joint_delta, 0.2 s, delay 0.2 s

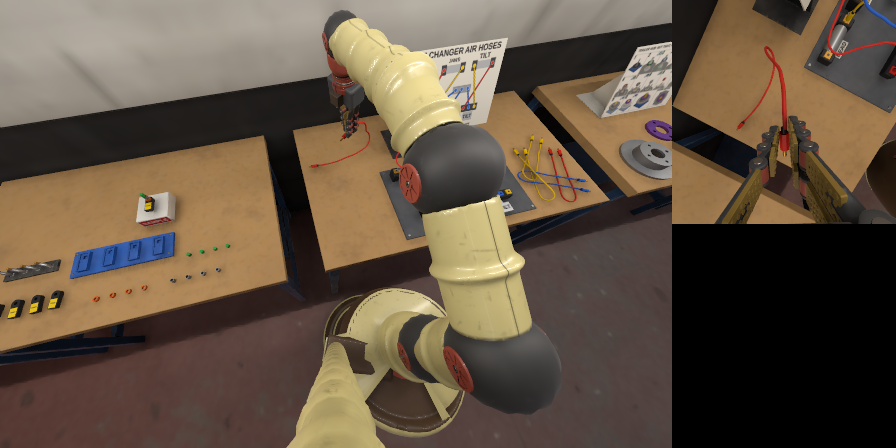R joints -27 2 52 48 -8 72 -115, 632 271 318, 14 -8 -99, -58 -82 -2, 12. Torso joints 250. Base. Camera 38 206 859, 41 7 -91, 18 -98 0

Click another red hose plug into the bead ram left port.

R443322661641150316703488 B500500500
